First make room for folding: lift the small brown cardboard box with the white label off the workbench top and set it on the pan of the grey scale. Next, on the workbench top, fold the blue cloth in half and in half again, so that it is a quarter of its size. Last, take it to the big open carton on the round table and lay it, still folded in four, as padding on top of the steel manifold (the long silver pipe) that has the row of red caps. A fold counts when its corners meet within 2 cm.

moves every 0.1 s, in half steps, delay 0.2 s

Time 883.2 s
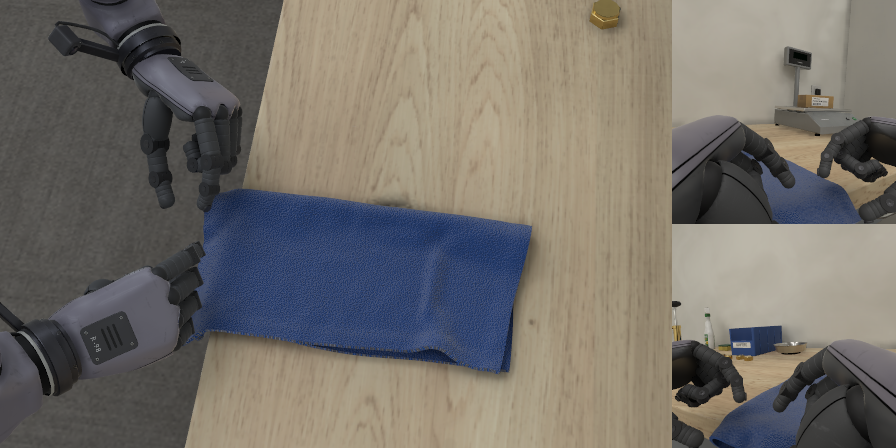C557 R457719381527561574590456504026t515518625i523575625m505543574r489540566l473538559e349672357 L459719401500562422417544535025t515481625i523425625m505456574r489460566l473462559e366672459

R506530500503500494500 L507528501
R507524498 L506524500499500499500
R504514498 L504514498
hold
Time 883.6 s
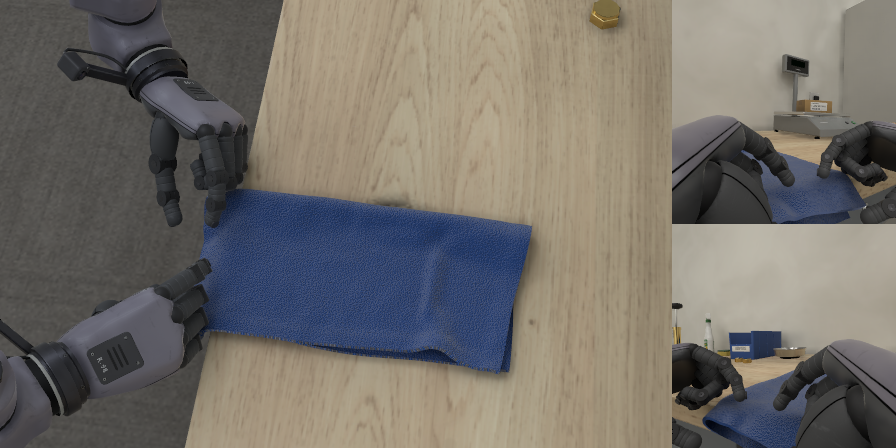C557 R458726380530559575587451504027t515517625i523576625m505543574r489540566l473538559e353672353 L461726401503559420420549533028t515483625i523424625m505456574r489460566l473462559e371672462

hold
hold
Lr500500501
hold
hold
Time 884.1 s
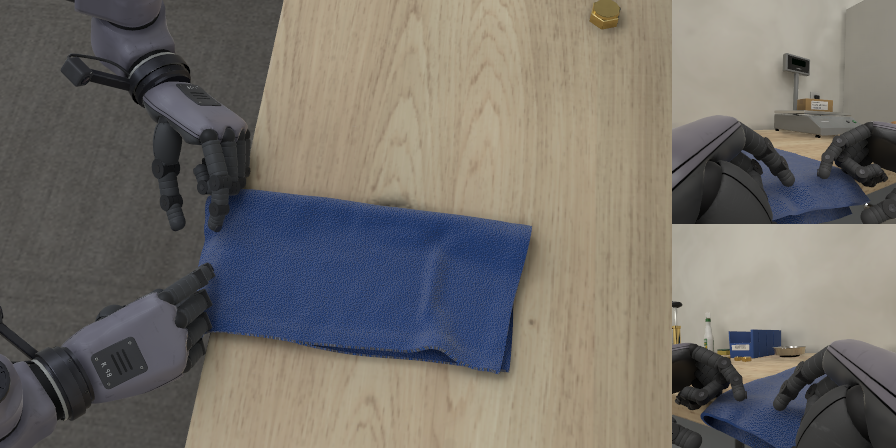C557 R458727380530559575587451504027t515517625i523576625m505543574r489540566l473538559e354672352 L461727401503559420420549533028t515483625i523424625m505456574r489460566l473462559e372672462

R503498500
hold
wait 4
R500508503494504489500i500501500 L501504499500496492500t500501500i500499500
R500512506490510478500t500496500i500504500 L503506497501494482500t500505500i500495500r500500499
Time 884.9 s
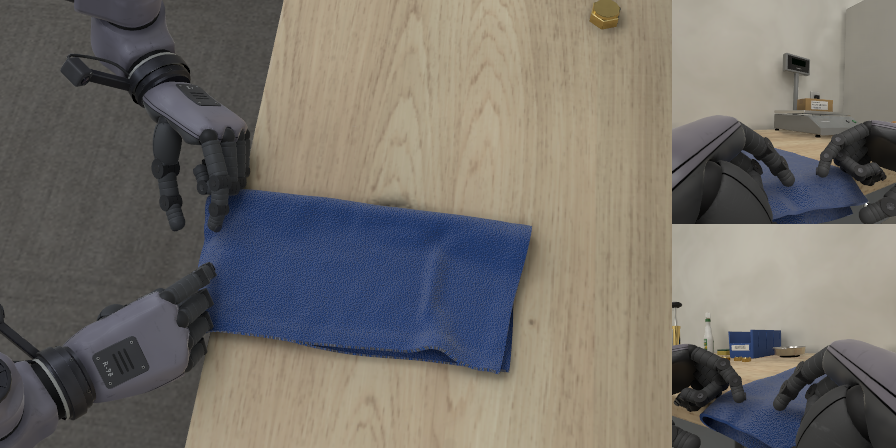C557 R459727380530559575587451504027t515517625i523576625m505543574r489540566l473538559e355672352 L461727401503559420420549533028t515483625i523424625m505456574r489460567l473462559e372672462

R502514504490512475500t500495500i500505500 L507506498500492479500
R507512501490512478500 L514502496501490482500
R518506498494508486500 L520498496
R524502497 L522496496501498496500
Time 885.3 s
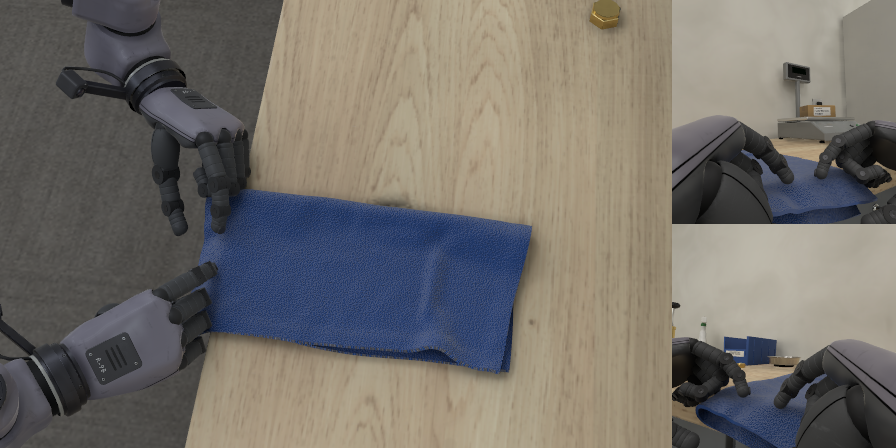C557 R459729381541559570581441502032t515514625i523579625m505543574r489540566l473538559e354672352 L462728400512559420424557530033t515487625i523421625m505456574r489460566l473462559e373672462

R527494497502498504500 L524492497501502501500
R529488494505494510500 L527488497499502504500
R531482493509490514500 L528484496498504509500
R524482495509488517500l500501502 L524484497499506510500
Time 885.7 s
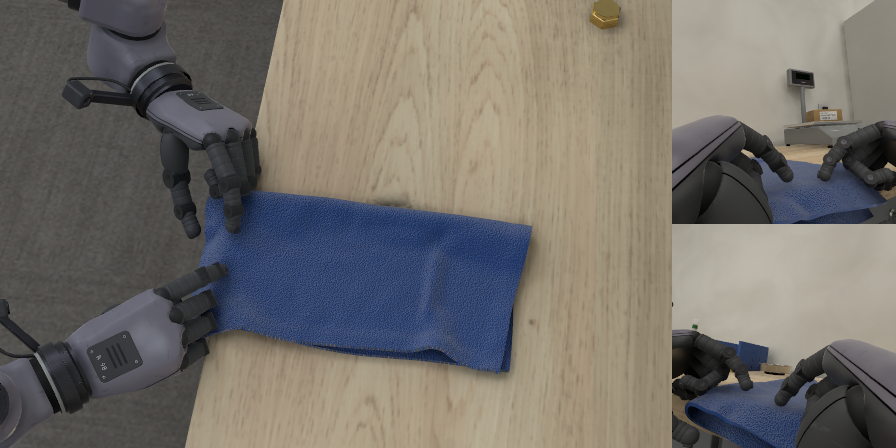C557 R462729380547559566578437501035t515512624i524580625m505543574r489540566l473537558e356672352 L465727400516559421425560529035t515488625i524420625m505456574r489460566l473463559e375672461

R520482496509488517500l500501502 L520486496499506513500
R514482496509490514500 L517488496499506513500
R510484495506494511500 L513490498499506513500
R506488497503496511500 L506492500500504508500
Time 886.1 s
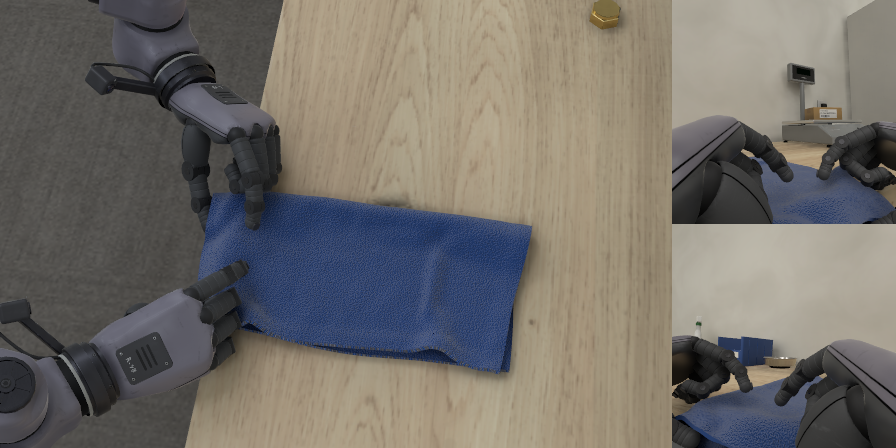C557 R467725379537559571583445503035t515512624i524580625m505543574r489540566l473538560e360672352 L470725399510559420422555531035t515488625i524419625m505456574r489460566l473462559e379672460

L503496500500502506500
Rl500499499
R500498500
hold
